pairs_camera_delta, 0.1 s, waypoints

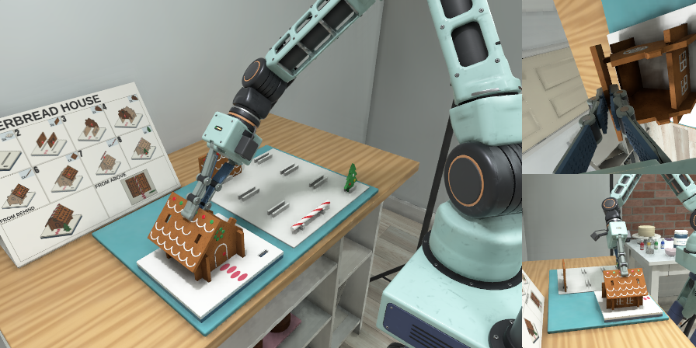R -125 67 734, -47 88 -8, 49 34 80, 6. Base. Camera 579, -2 -86 -51

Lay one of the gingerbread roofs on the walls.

position x=+2 y=+2 z=+2 rotation rx=-0.2 ry=-0.2 rz=+0.1 grip=-5 | base forward=+0 left=+0 turn_left=+0.0
